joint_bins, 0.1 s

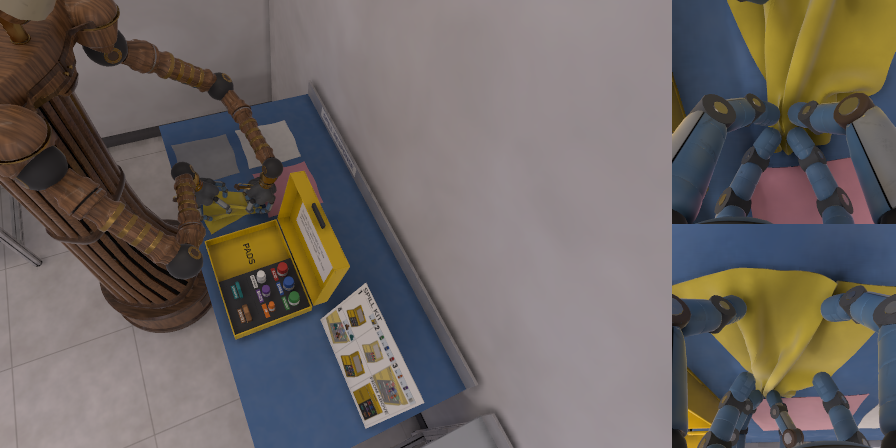R joints 22 55 -125 119 24 -83 47, 383 74 860, 29 11 -95, 37 90 22, 99, tips 0 -60 179, 59 0 179, 0 59 179, -59 0 179. L joints 42 50 -100 90 67 -88 26, 540 100 846, -29 -9 -95, -85 47 22, 17, tips 0 19 177, 19 0 177, 0 -18 177, -18 0 177. Torso joints 513. Base. Camera 793 -830 2392, 6 50 -86, 99 7 11

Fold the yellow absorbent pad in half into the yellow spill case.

128 128 128 128 128 128 128 130 128 128 128 129 128 128 128 128 128 128 128 128 128 128 128 128 128 128 128 22 128 128 128 128 128 128 128 128 128 128 128 128 128 128 128 128
